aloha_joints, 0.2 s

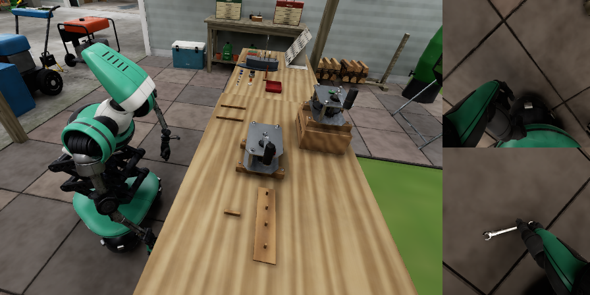R joints 35 15 -47 34 51 -20 86, 353 -165 77, 3 74 -67, 13 -67 -73, 30, tips 55 104 74, 27 140 101, 4 157 95, -17 145 97, -40 123 85. L joints -20 68 -21 85 124 -27 40, 178 376 271, 0 -88 -47, 0 -47 88, 21, tips 17 -22 107, 17 -72 108, 6 -44 74, -10 -40 66, -22 -39 59. Torso joints 5. Base. Camera 790 -824 1447, -11 78 -62, 98 18 5
[-0.357, 1.182, -0.371, 1.479, 2.164, -0.477, 0.691, 0.22, 0.017, -0.022, 0.107, 0.017, -0.072, 0.108, 0.006, -0.044, 0.074, -0.010, -0.040, 0.066, -0.022, -0.039, 0.059, 0.603, 0.262, -0.820, 0.589, 0.895, -0.351, 1.510, 0.31, 0.055, 0.104, 0.074, 0.027, 0.140, 0.101, 0.004, 0.157, 0.095, -0.017, 0.145, 0.097, -0.040, 0.123, 0.085, 0.005, 0.000, 0.000, 0.000]

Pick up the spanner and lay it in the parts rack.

[-0.352, 1.185, -0.376, 1.481, 2.160, -0.476, 0.699, 0.22, 0.017, -0.022, 0.107, 0.016, -0.072, 0.108, 0.006, -0.044, 0.074, -0.010, -0.040, 0.066, -0.021, -0.039, 0.059, 0.610, 0.254, -0.820, 0.569, 0.919, -0.349, 1.484, 0.30, 0.055, 0.104, 0.074, 0.027, 0.143, 0.097, 0.004, 0.154, 0.099, -0.017, 0.145, 0.097, -0.040, 0.123, 0.085, 0.005, -0.035, 0.014, 0.000]
